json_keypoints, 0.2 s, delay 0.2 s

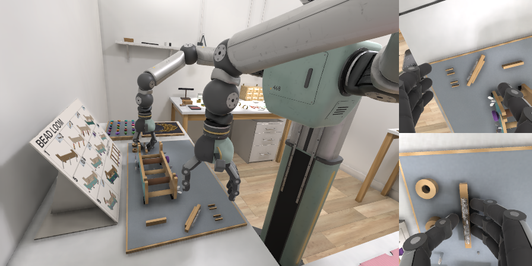R 560 -395 28, 0 0 -100, -100 9 0, 15, tips 0 -19 145, 23 16 147, 0 14 147, -23 14 147. L 499 126 150, 0 0 -100, 89 -45 0, 97, tips 0 58 145, 23 -57 147, 0 -57 147, -23 -57 146. Camera 720 466 456, -43 -82 -37, -90 43 9
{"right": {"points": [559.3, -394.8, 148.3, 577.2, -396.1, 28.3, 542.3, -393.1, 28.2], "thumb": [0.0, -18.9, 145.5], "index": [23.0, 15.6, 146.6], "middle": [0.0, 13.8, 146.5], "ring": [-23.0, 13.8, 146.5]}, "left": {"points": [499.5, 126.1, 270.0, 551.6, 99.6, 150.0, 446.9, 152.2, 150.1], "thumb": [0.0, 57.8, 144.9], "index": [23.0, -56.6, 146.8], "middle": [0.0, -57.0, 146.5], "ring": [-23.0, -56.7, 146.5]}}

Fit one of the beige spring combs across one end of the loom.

{"right": {"points": [558.2, -394.9, 146.7, 567.9, -395.5, 26.7, 547.9, -393.8, 26.7], "thumb": [0.0, -9.0, 142.6], "index": [23.0, 10.6, 145.5], "middle": [0.0, 8.1, 145.6], "ring": [-23.0, 8.0, 145.6]}, "left": {"points": [499.3, 126.1, 270.2, 551.3, 99.7, 150.2, 447.0, 152.0, 150.2], "thumb": [0.0, 57.8, 144.8], "index": [23.0, -56.5, 146.1], "middle": [0.0, -56.7, 146.5], "ring": [-23.0, -56.3, 146.8]}}
